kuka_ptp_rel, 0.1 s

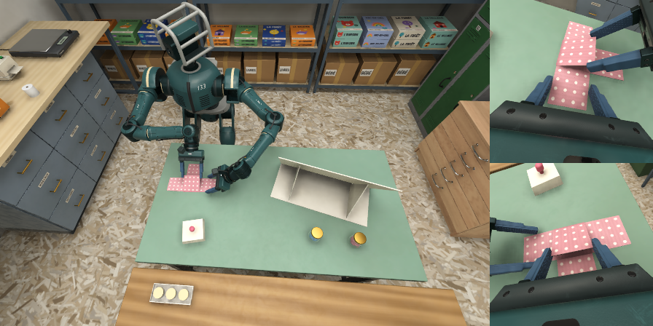R joints 84 7 -82 97 -140 95 83, 528 50 894, 71 0 -70, 0 -100 1, 76. L joints 86 44 -88 74 -47 66 -69, 560 135 875, 2 -77 -64, -100 -2 0, 70. Torso joints 254. Base. Camera 1032 356 1805, -54 -6 -84, -6 100 -3

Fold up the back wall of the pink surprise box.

R: PTP_REL {A1 -0.31, A2 0.15, A3 -0.28, A4 0.37, A5 -0.31, A6 -0.05, A7 0.34}
R: GRIP(72.2)
L: PTP_REL {A1 0.03, A2 0.01, A3 -0.01, A4 0.06, A5 -0.02, A6 -0.03, A7 0.05}
L: GRIP(59.7)
